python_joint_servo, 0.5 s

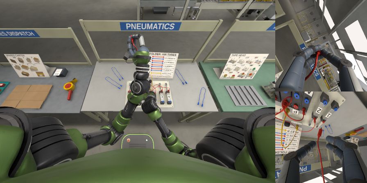R joints -35 -16 129 -43 -71 -74, 473 -34 265, 60 42 -67, -58 82 0, 27, tips 0 -23 145, 12 21 147, -12 21 147. L joints -43 10 132 -89 -24 -161, 538 22 685, 92 33 22, -2 -52 86, 0, tips 0 6 142, 12 -6 147, -12 1 142. Torso joints 798. Base. Head 0 60. Camera 99 -1 937, 50 0 -87, 0 -100 0
right.servo_j([-0.610, -0.279, 2.246, -0.747, -1.239, -1.285])
right.gripper.move(0.027)
right.move_thumb(0.000, -0.023, 0.145)
right.move_index(0.012, 0.021, 0.147)
right.move_middle(-0.012, 0.021, 0.147)
left.servo_j([-0.749, 0.182, 2.302, -1.558, -0.423, -2.807])
left.gripper.move(0.000)
left.move_thumb(0.000, 0.006, 0.142)
left.move_index(0.012, -0.006, 0.147)
left.move_middle(-0.012, 0.001, 0.142)
torso.move(0.798)
base.move(0.000, 0.000, 0.000)
head.move(0.002, 1.046)

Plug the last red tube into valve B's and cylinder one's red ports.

right.servo_j([-0.481, -0.254, 2.187, -0.512, -1.181, -1.287])
left.servo_j([-0.748, 0.183, 2.301, -1.557, -0.423, -2.807])
left.move_thumb(0.000, -0.003, 0.138)
left.move_index(0.012, 0.008, 0.139)
left.move_middle(-0.012, 0.005, 0.141)
